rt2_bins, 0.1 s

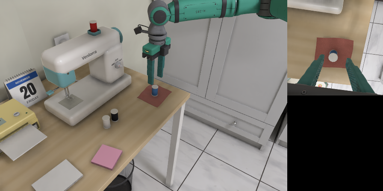R 540 231 88, 0 0 -100, 70 -72 0, 58. Camera -254 407 634, 77 -12 -62, -15 -99 1

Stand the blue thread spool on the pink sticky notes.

0 127 128 118 128 128 128 150
